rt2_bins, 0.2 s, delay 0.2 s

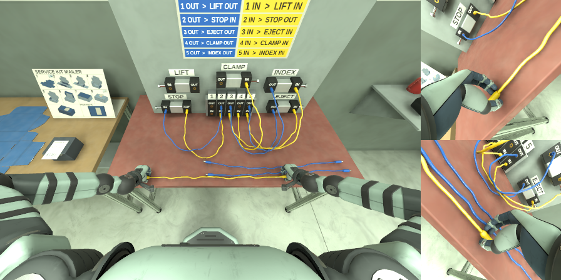R 417 -369 832, 1 -8 -100, 100 2 1, 18, tips 12 24 104, 19 54 105, 5 56 105, -8 34 56. L 409 312 832, 1 8 -100, -100 -1 -1, 20, tips 12 -23 104, 19 -56 105, 5 -55 105, -8 -34 55. Base. Head 0 54. Camera 120 0 1547, 59 0 -81, 0 -100 0

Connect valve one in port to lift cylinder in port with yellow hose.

0 128 128 128 128 127 128 234 128 129 128 128 125 128 128 126 128 128 128 128 128 128 128 127 128 128 255 128 127 128 128 130 128 128 131 128 128 128 128 128 128 128 128 128
